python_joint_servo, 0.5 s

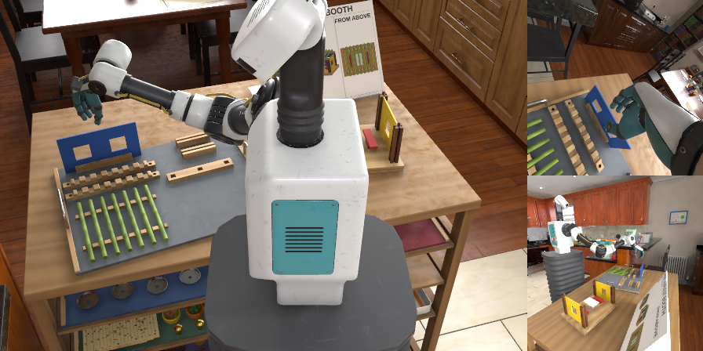R joints 26 48 80 29 -75 26, 511 -591 200, 3 2 -100, 83 -56 1, 26, tips 15 26 124, 21 68 125, 4 68 125, -13 68 122, -27 70 109. Torso joints 455. Base. Camera 22 703 1076, 3 -77 -64, -100 -2 -2
arm.servo_j([0.459, 0.830, 1.400, 0.514, -1.302, 0.455])
arm.gripper.move(0.026)
arm.move_thumb(0.015, 0.026, 0.124)
arm.move_index(0.021, 0.068, 0.125)
arm.move_middle(0.004, 0.068, 0.125)
arm.move_ring(-0.013, 0.068, 0.122)
arm.move_little(-0.027, 0.070, 0.109)
torso.move(0.455)
base.move(0.000, 0.000, 0.000)

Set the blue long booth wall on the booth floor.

arm.servo_j([0.591, 0.736, 1.189, 0.248, -1.324, 0.634])
arm.gripper.move(0.027)
arm.move_index(0.022, 0.067, 0.125)
arm.move_little(-0.028, 0.070, 0.109)
base.move(0.000, 0.000, 0.001)
